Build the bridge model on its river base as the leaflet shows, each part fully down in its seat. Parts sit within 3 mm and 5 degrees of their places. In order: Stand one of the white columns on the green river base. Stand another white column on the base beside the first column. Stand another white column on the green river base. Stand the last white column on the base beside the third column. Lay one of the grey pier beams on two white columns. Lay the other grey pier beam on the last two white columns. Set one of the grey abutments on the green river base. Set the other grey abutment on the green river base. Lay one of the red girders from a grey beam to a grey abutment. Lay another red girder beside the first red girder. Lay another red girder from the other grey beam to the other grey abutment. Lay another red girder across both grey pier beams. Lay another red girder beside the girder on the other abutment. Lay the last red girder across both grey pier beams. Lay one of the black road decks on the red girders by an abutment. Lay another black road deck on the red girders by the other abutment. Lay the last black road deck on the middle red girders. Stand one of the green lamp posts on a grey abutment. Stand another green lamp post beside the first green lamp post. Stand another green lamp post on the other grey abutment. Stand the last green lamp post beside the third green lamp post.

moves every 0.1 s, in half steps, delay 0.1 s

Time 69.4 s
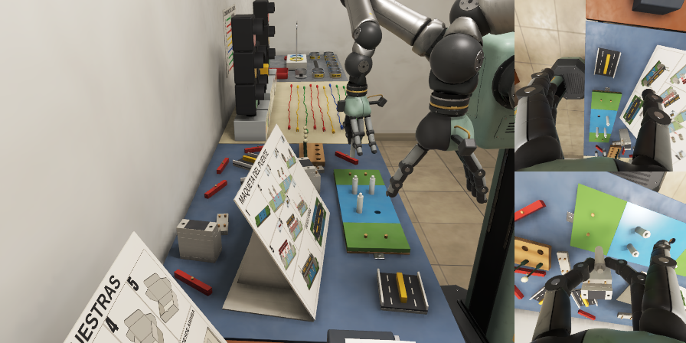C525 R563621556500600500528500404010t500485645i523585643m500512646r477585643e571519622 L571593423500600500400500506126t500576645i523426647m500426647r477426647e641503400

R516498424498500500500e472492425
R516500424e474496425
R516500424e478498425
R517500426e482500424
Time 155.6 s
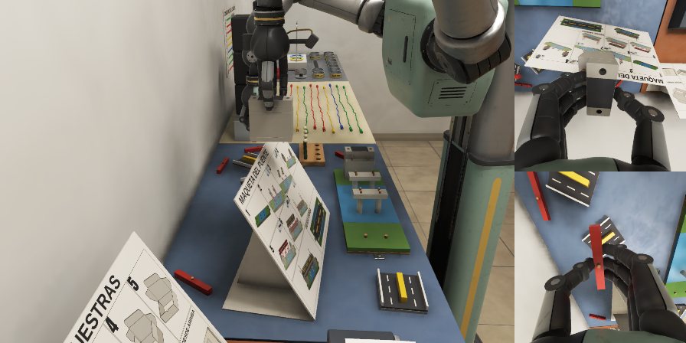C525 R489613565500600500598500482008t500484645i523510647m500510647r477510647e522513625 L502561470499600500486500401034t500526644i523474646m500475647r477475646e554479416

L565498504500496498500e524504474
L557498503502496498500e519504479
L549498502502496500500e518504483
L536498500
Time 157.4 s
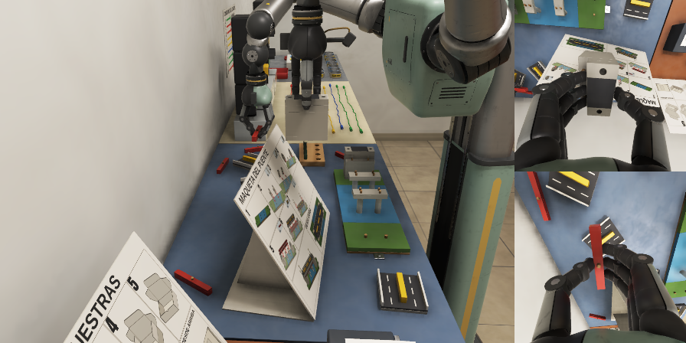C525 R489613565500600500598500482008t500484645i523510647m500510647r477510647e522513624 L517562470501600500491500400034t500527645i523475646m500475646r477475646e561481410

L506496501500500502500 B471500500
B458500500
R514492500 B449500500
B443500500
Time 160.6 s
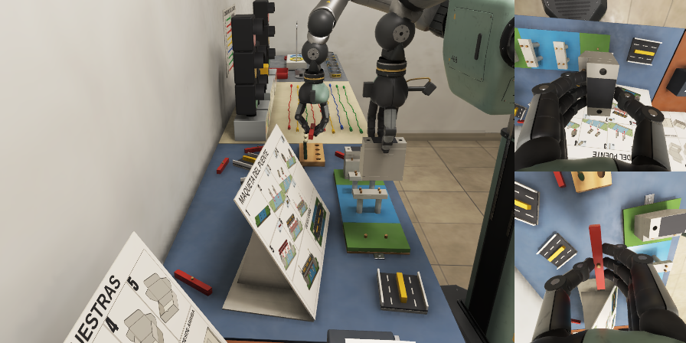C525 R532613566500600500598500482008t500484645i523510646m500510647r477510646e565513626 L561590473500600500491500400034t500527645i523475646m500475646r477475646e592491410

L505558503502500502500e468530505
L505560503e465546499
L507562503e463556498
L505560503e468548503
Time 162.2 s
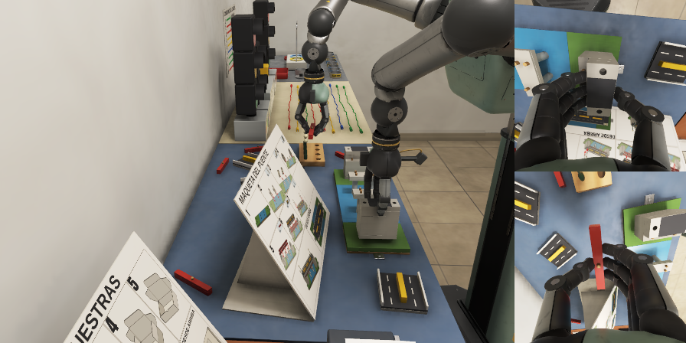C525 R532613566500600500598500482008t500484645i523510646m500510647r477510646e565512626 L562629474500600501491501400034t500527645i523475646m500475646r477475646e574519412

hold
L502498502
hold
L502498502
L502498502
L502500502
L502502500
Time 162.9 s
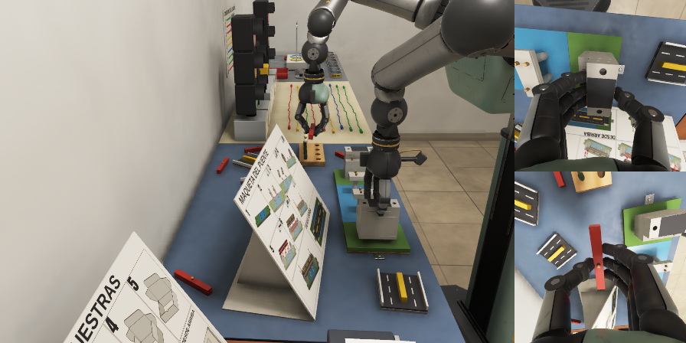C525 R532613566500600500598500482008t500484645i523510646m500510647r477510646e565513626 L562629475500600501491501400034t500527645i523475646m500475646r477475646e573519412

L502502500
L502500500
L502500502
L502502502e500516498
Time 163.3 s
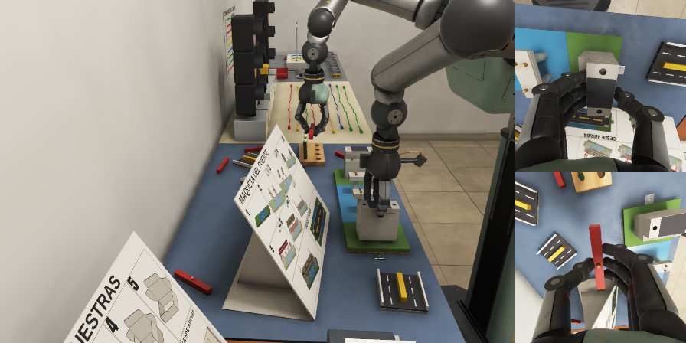C525 R532613566500600500598500482008t500484645i523510646m500510647r477510646e565513626 L562630475500600501491501400034t500527645i523475646m500475646r477475646e573520412

L502502500e501522494
L502502500e501518494
L502502500
L502502502t500481494i500508498r500511496
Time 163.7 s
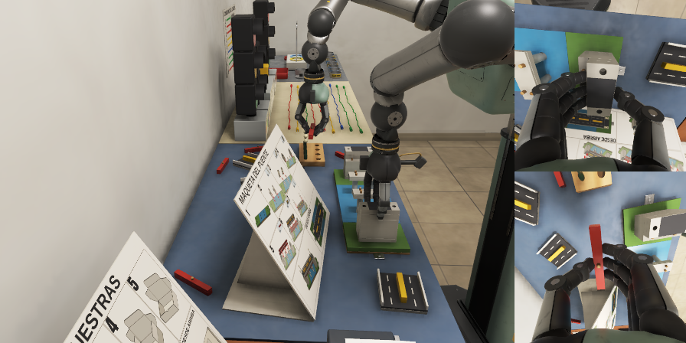C525 R532613566500600500598500482008t500484645i523510646m500510647r477510646e565513626 L562632475500600501491501400034t500527645i523475646m500475646r477475646e573523411

L502500502
L502502502
hold
hold
hold
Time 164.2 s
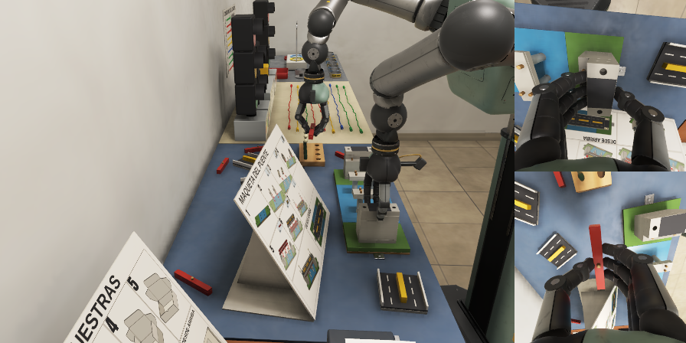C525 R532613566500600500598500482008t500484645i523510646m500510647r477510646e565513626 L562632475500600501491501400037t500529645i523474646m500475646r477475646e573524411

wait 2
Lt500490497i500504499m500507498r500505498
Lt500499500i500501500m500501500r500501500
Lt500501500i500499500m500499500r500499500
L502500500
Lt500501500i500498500m500499500r500499500
Lm500499500r500499500
Lt500505500i500494500m500494500r500495500
Lt500508500i500490501m500491500r500492501
Li500488501
Lt500505500i500489501
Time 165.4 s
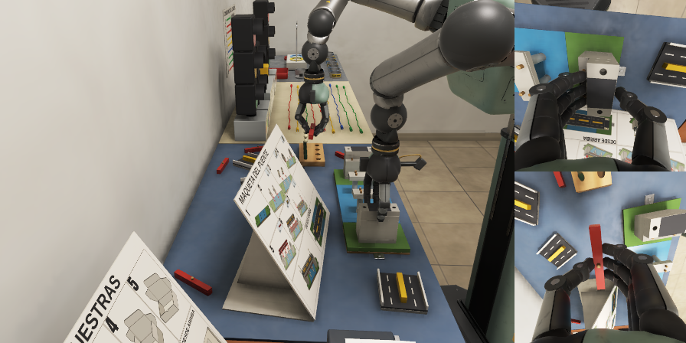C525 R532613566500600500598500482008t500484645i523510646m500510647r477510646e565513626 L562632475500600501491501400045t500532645i523471646m500470646r477470646e573524411

Lt500502500i500497500m500498500
Li500502500
Lr500499500
hold
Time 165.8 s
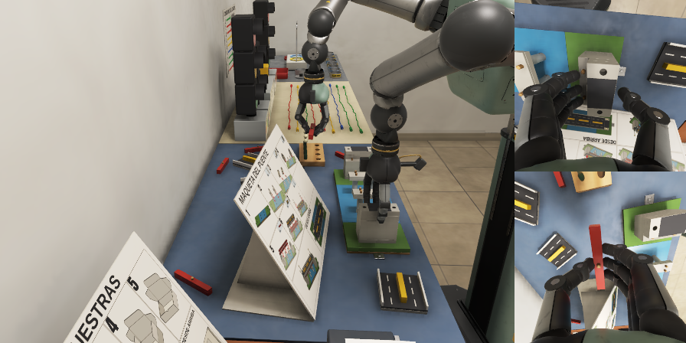C525 R532613566500600500598500482008t500484645i523510646m500510647r477510646e565513626 L562632475500600501491501400054t500536645i523463647m500465646r477466647e573524411

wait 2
L502492502
L502482500
L502472500
L502462500
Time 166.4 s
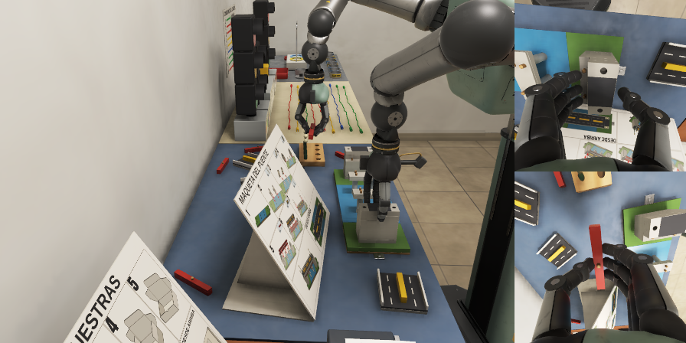C525 R532613566500600500598500482008t500484645i523510646m500510647r477510646e565513626 L562630475500600501491501400054t500536645i523464647m500465646r477465646e574522411

L502460500
L502462498500502500500
R506500497 L501460492
R513502494 L502448486498504500500
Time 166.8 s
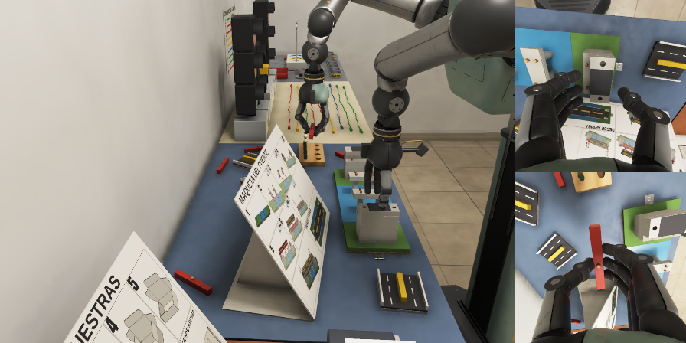C525 R532613566500600500598500482008t500484645i523510646m500510647r477510646e565513625 L562622474500600501491501400054t500536645i523464647m500465646r477465646e577518408

R522502488500498500500 L501444480498508500500
R532504483500496500500t500519492i500488495m500487494 L500446472500512500500e535470476
R537508480500496500500 L500452462500516498500e542476471
R535508480500496502500 L499458454500520498500
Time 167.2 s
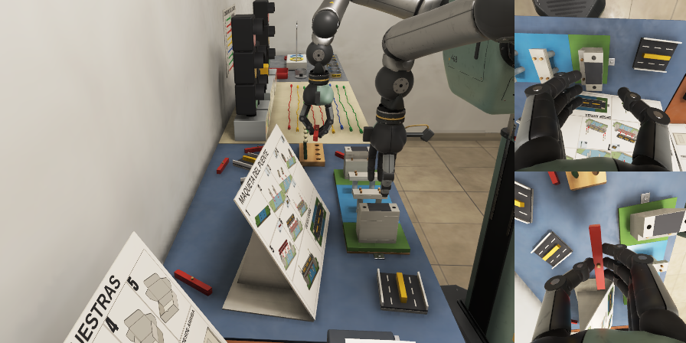C525 R536614564500600500599500483008t500484645i523510646m500510647r477510646e564513625 L562611470499600501485501401054t500536645i523464647m500465646r477465646e583513405

R535508480502496500500 L496462450500520500500
R535506478502496500500 L494460448498520500500e546490470
R535508478500496500500 L496462450498522500500e545476479
R536508482500496500500 L496460452500522500500e544480481
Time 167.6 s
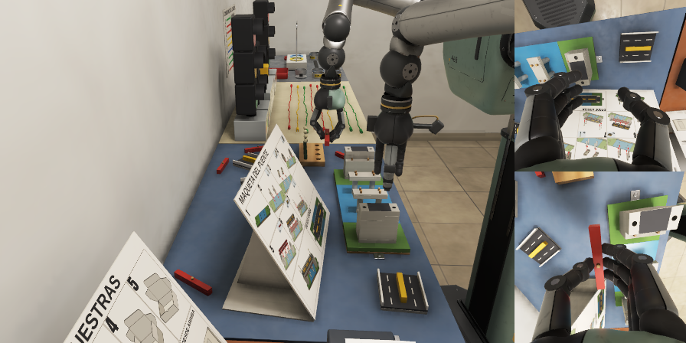C525 R544616559500600501599500486008t500484645i523510646m500510646r477510646e563514622 L561602459500600501470501405054t500536645i523464647m500465646r477465646e594510397

R538508482500496500500 L494458452498522500500e541490479
R537508480500496500500 L496460450498522500500e540488486
R535510480500496500500 L496458450498520500500e539484488
R533510481500496500500 L494458452500520500500e533490489
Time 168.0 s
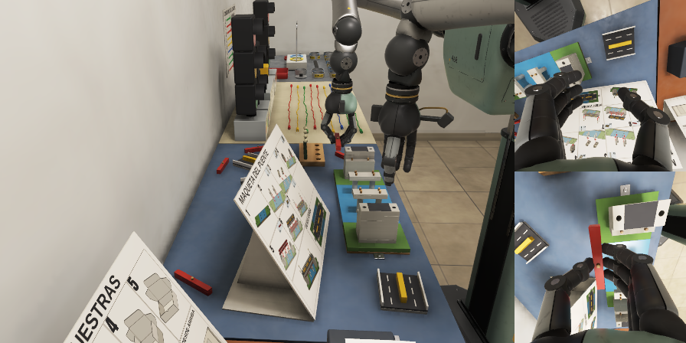C525 R552618554500600501599500489008t500484645i523510646m500510646r477510646e561515619 L560594448500600501454500411054t500536645i523464647m500465646r477465646e605507392

R532514483 L495464456500520500500e527496492
R528520485500498500500 L496468462498518500500e524492496
R527526490 L497474468498514500500e518484501
R523528492 L499480478498508500500e512484502
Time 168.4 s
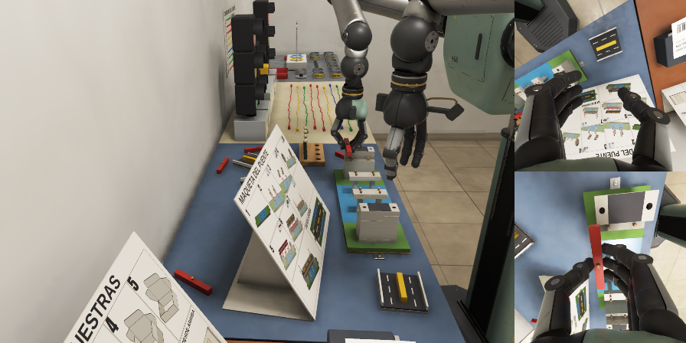C525 R558622550500600502600500491008t500484645i523510646m500510646r477510646e558517614 L558586437500600501441501419054t500536645i523464647m500465646r477465646e613506389

R517530495 L502488488498504500500e505488503
R512530498
R506522499
R504516499
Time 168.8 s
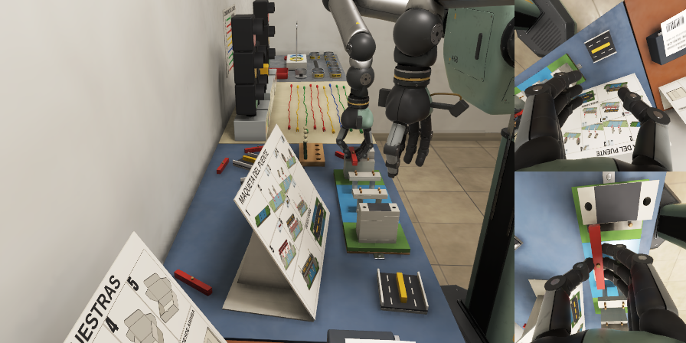C525 R562629549500600502600500492008t500484645i523510646m500510646r477510646e556522611 L558583434500600500438500422054t500536645i523464647m500465646r477465646e615504389

R502510502
hold
hold
R502498502
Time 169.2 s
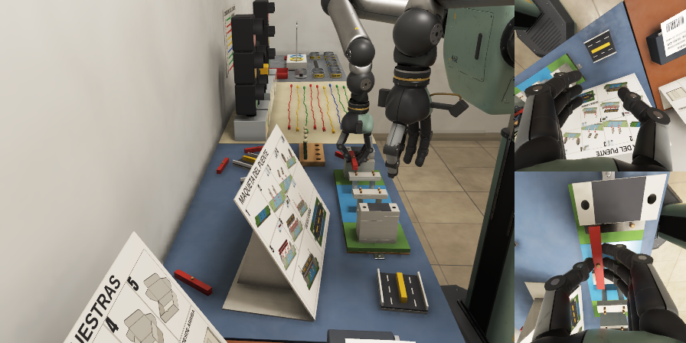C525 R562631549500600502600500492008t500484645i523510646m500510646r477510646e555524611 L558584434500600500438500422054t500536645i523464647m500465646r477465646e615504389

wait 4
L501496504
hold
hold
hold
R504500501
R506502501498502498500
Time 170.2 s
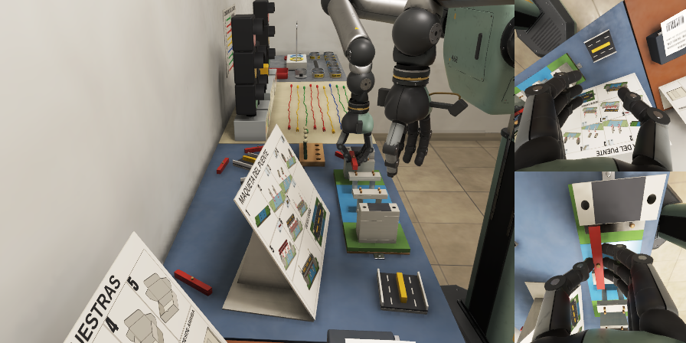C525 R562631549500600502600500492008t500484645i523510646m500510646r477510646e555523611 L558583434500600500438500422054t500536645i523464647m500465646r477465646e615503389

hold
hold
R502500502
R502502502
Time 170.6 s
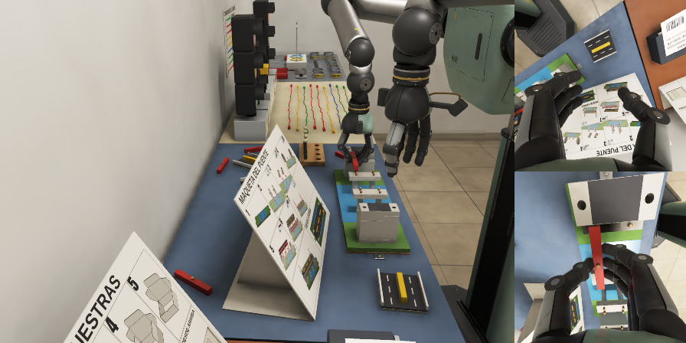C525 R563632548501600501600499491008t500484645i523510646m500510646r477510646e556524611 L558583434500600500438500422054t500536645i523464647m500465646r477465646e615503389

R502504502
R500506502
R500504502
R502504502
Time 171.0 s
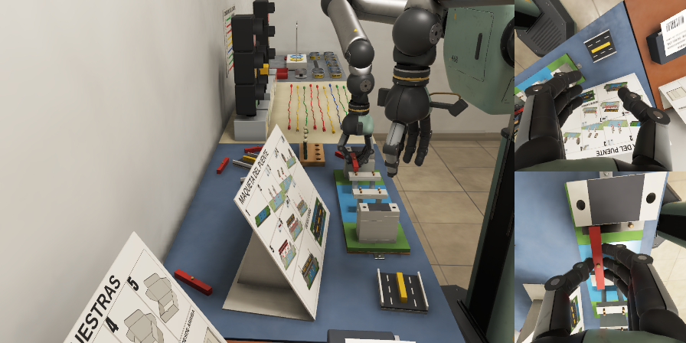C525 R563633549501600501600499491008t500484645i523510646m500510646r477510646e555525611 L558583434500600500438500422054t500536645i523464647m500465646r477465646e615503389

R502504502
R502504502
R502504502
R502504502
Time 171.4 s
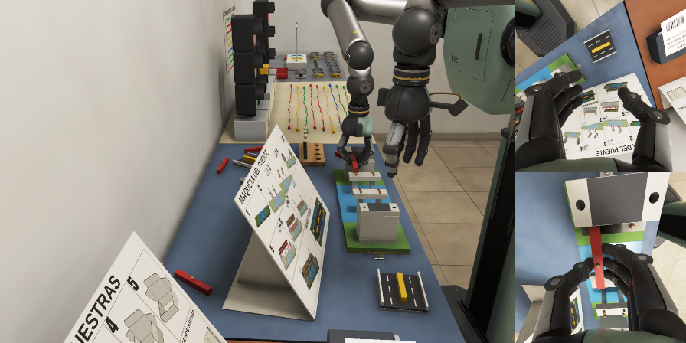C525 R563634549501600501600499491008t500484645i523510646m500510646r477510646e555526611 L558583434500600500438500422054t500536645i523464647m500465646r477465646e615503389

R502504502
R502504502
hold
hold
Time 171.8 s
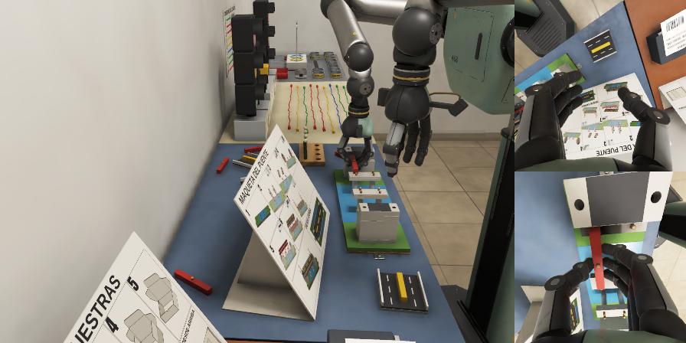C525 R563635548501600501600499491008t500484645i523509646m500509646r477510646e555526611 L558583434500600500438500422054t500536645i523464647m500465646r477465646e615503389

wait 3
Rt500510496i500494497m500494497r500495498
Rt500501500i500499500m500499500r500499500
Rt500499500i500501500m500501500r500501500
hold
Rt500500499i500501500m500501500r500501500
Rt500499500i500501500m500501500r500501500
Rt500496500i500506500m500506500r500506500
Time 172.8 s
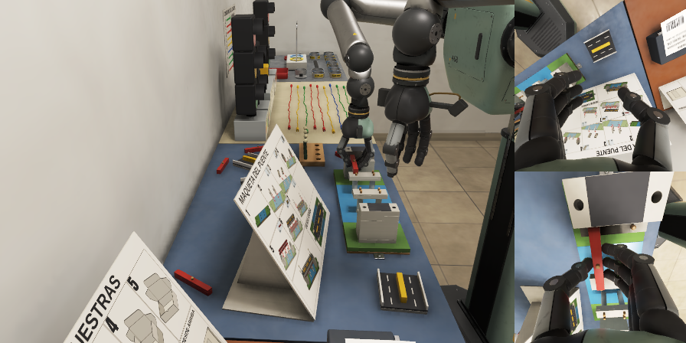C525 R563635549501600501600499491012t500481645i523511647m500511647r477511646e555527611 L558583434500600500438500422054t500536645i523464647m500465646r477465646e615503389

Rt500492500i500511500m500511500r500510500
Rt500493499i500509500m500509500
Rt500497499
Rt500501499
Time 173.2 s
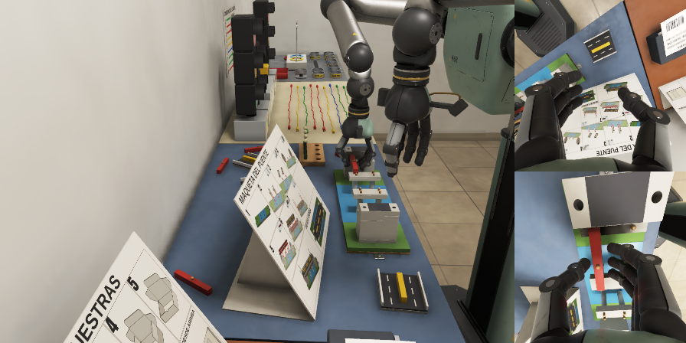C525 R563635549501600501600499491027t500475645i523520647m500520647r477520646e555527611 L558583434500600500438500422054t500536645i523464647m500465646r477465646e615503389

Rt500502500i500501500m500501500
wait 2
R500494502
R500482502
R502470502
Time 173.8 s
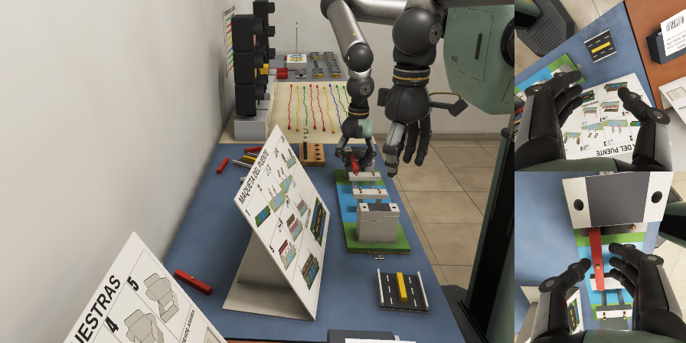C525 R563635549501600501600499491027t500477645i523521647m500521647r477521647e555526611 L558583434500600500438500422054t500536645i523464647m500465646r477465646e615503389

R504464501
R503464506500496500500e509470507
R502468514500494500500
R502470528500490500500
